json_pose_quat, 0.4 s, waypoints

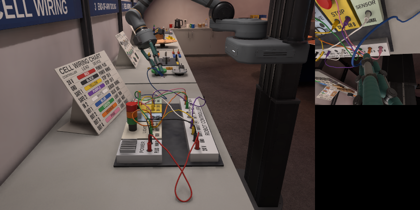R 477 19 188, -41 40 -82, 29 -80 -53, 16. Base. Camera 458 1173 475, 3 -93 -37, -100 -2 -2
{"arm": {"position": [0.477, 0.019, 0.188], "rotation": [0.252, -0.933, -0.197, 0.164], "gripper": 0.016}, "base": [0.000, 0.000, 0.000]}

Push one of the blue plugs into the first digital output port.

{"arm": {"position": [0.453, 0.051, 0.187], "rotation": [0.256, -0.869, -0.403, 0.134], "gripper": 0.009}}
